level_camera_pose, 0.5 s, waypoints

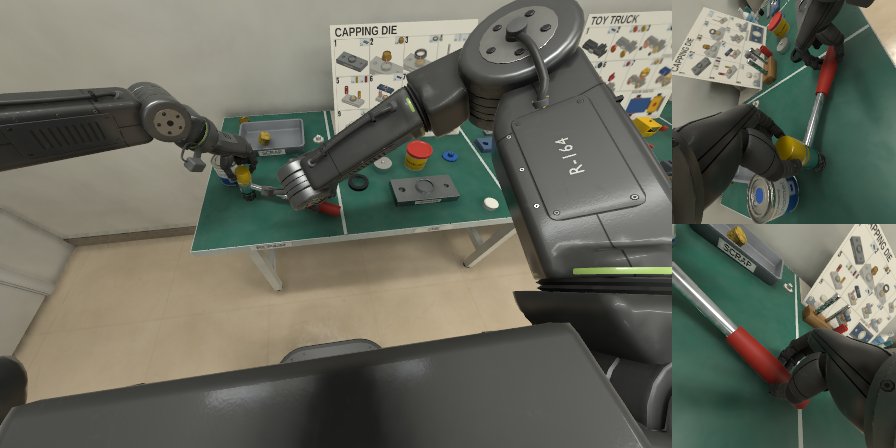R -45 452 359, 0 100 1, 22 -1 97, 22, tips 12 21 104, 19 56 105, 5 55 105, -9 36 47, -18 35 42. L -222 385 398, -18 98 6, -78 -10 -61, 16, tips 15 -19 104, 12 -59 105, 5 -36 56, -8 -33 51, -18 -33 46. Base. Camera 482, 0 84 55, 100 0 0
R489613340500600501522499597022t500500500i500500500m500500500r500500500l500500500 L445596349482598506422490439016t500500500i500500500m500500500r500500500l500500500 B500500500

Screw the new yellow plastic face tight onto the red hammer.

R489614340500600500522500598007t502518495i500491497m501494498 L445596350484598507402483510001t499488497i502514496m500500498r500500498l500499497
